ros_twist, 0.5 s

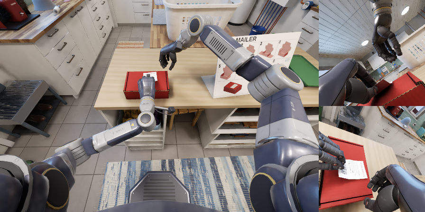R 632 -42 1043, 0 0 -100, 55 83 0, 21, tips 15 29 124, 21 65 125, 4 65 125, -12 65 122, -28 67 109. L 566 42 1004, 87 3 -50, -50 -2 -87, 0, tips 15 -41 124, 18 -51 125, 5 -51 125, -12 -46 121, -27 -49 109. Base. Head 0 54. Camera 107 -1 1426, 58 0 -81, 0 -100 0

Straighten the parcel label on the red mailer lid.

right_twist: {linear: {x: 0.000, y: 0.000, z: 0.000}, angular: {x: 0.00, y: 0.00, z: 0.00}}
right_gripper: {position: 0.021}
right_thumb: {thumb_x: 0.000, thumb_y: 0.000, thumb_z: 0.000}
right_index: {index_x: 0.000, index_y: 0.000, index_z: 0.000}
right_middle: {middle_x: 0.000, middle_y: 0.000, middle_z: 0.000}
right_ring: {ring_x: 0.000, ring_y: 0.000, ring_z: 0.000}
right_little: {little_x: 0.000, little_y: 0.000, little_z: 0.000}
left_twist: {linear: {x: 0.000, y: 0.001, z: -0.009}, angular: {x: 0.01, y: 0.00, z: -0.03}}
left_gripper: {position: 0.000}
left_thumb: {thumb_x: -0.002, thumb_y: -0.001, thumb_z: 0.000}
left_index: {index_x: 0.000, index_y: 0.002, index_z: -0.002}
left_middle: {middle_x: -0.001, middle_y: -0.002, middle_z: 0.001}
left_ring: {ring_x: 0.000, ring_y: 0.000, ring_z: 0.000}
left_little: {little_x: 0.000, little_y: 0.000, little_z: 0.000}
cmd_vel: {linear: {x: 0.000, y: 0.000}, angular: {z: 0.000}}
head: {pan: 0.00, tilt: 0.00}
